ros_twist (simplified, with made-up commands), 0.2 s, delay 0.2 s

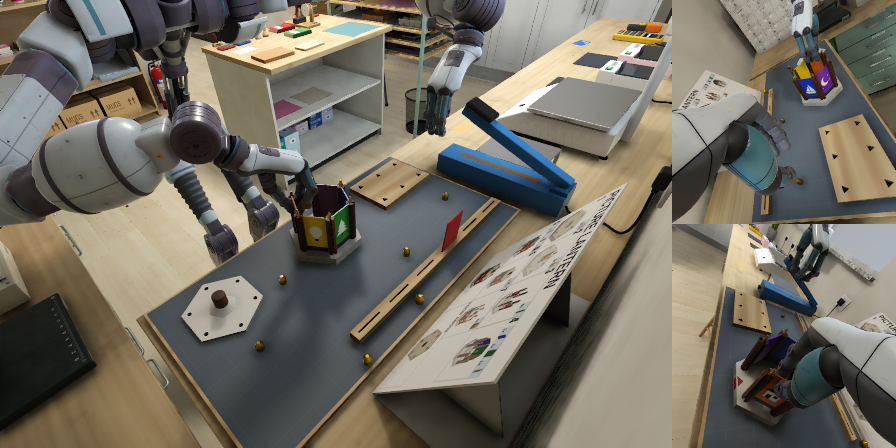R 634 -92 133, 6 10 -99, 46 88 12, 0, tips 22 49 153, 31 66 154, 6 67 154. L 737 286 203, 0 0 -100, -27 96 0, 26, tips 21 -35 153, 30 -81 154, 6 -81 155. Base. Camera 1161 -437 610, -57 49 -66, 70 71 -7

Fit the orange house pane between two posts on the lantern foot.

right_twist: {linear: {x: -0.001, y: 0.001, z: -0.023}, angular: {x: 0.00, y: 0.00, z: 0.00}}
right_gripper: {position: 0.000}
right_thumb: {thumb_x: 0.000, thumb_y: 0.000, thumb_z: 0.000}
right_index: {index_x: 0.000, index_y: 0.000, index_z: 0.000}
right_middle: {middle_x: 0.000, middle_y: 0.000, middle_z: 0.000}
left_twist: {linear: {x: 0.000, y: 0.000, z: 0.000}, angular: {x: 0.00, y: 0.00, z: 0.00}}
left_gripper: {position: 0.026}
left_thumb: {thumb_x: 0.000, thumb_y: 0.000, thumb_z: 0.000}
left_index: {index_x: 0.000, index_y: 0.000, index_z: 0.000}
left_middle: {middle_x: 0.000, middle_y: 0.000, middle_z: 0.000}
cmd_vel: {linear: {x: 0.000, y: 0.000}, angular: {z: 0.00}}
